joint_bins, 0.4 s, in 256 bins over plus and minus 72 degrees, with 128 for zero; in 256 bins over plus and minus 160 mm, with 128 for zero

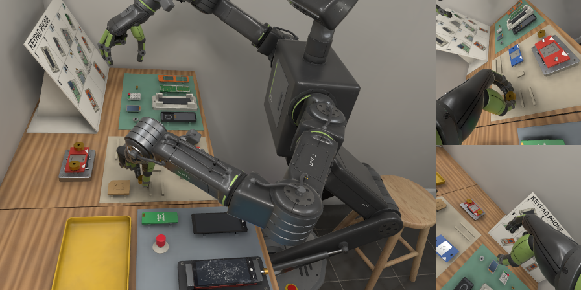R joints 114 19 -82 83 -96 82 -134, 531 0 221, 0 0 -100, 94 35 0, 62, tips 15 8 124, 24 85 125, 7 85 125, -10 41 66, -21 39 60. L joints 95 68 -89 101 117 -67 -42, 453 264 37, 0 1 -100, -33 94 1, 18, tips 16 -30 124, 24 -63 125, 6 -63 125, -9 -41 57, -21 -40 52. Torso joints 236. Camera 374 932 656, -11 -79 -60, -99 4 12

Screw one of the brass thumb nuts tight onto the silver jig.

128 128 128 128 128 128 128 167 128 128 128 128 128 128 128 128 128 128 128 128 128 128 128 134 134 129 143 124 129 146 8 128 128 128 128 128 128 128 128 128 128 127 127 128 127 126 129
